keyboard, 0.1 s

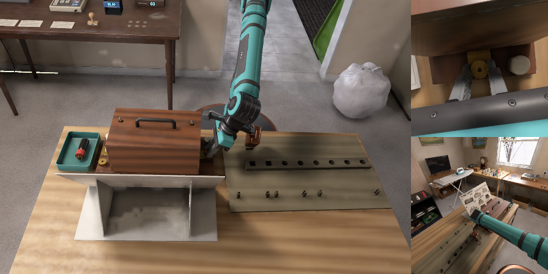R 61 908 804, -44 90 -2, -8 -2 100, 25. Camera 954, 4 72 69, 100 -5 0

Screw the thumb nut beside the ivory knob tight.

> d1 w1 e11 x8
